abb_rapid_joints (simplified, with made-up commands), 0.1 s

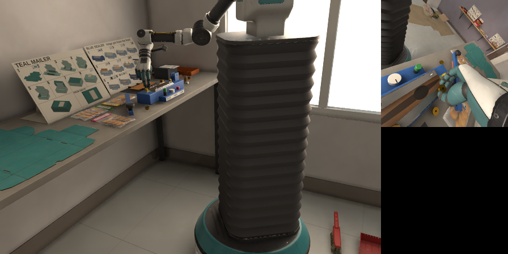R joints 27 31 63 65 -94 -91, 451 -387 866, 1 0 -100, 18 98 0, 16, tips 16 32 124, 24 62 125, 6 63 125, -10 43 56, -22 42 51. Torso joints 459. Base. Camera 397 1229 1277, -9 -92 -38, -99 12 -5
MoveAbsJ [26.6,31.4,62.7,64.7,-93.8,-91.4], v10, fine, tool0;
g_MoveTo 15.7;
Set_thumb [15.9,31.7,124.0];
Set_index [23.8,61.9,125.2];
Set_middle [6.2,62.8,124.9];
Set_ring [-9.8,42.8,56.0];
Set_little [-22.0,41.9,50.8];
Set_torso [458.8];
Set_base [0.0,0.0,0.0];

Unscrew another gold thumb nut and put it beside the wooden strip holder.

MoveAbsJ [31.3,29.6,56.4,61.2,-98.6,-99.7], v300, fine, tool0;
g_MoveTo 19.9;
Set_thumb [14.9,28.7,124.0];
Set_index [23.7,64.9,125.2];
Set_middle [6.1,65.8,124.9];
Set_ring [-9.9,43.0,55.8];
Set_little [-21.6,41.9,50.8];
Set_base [-0.1,0.0,0.0];
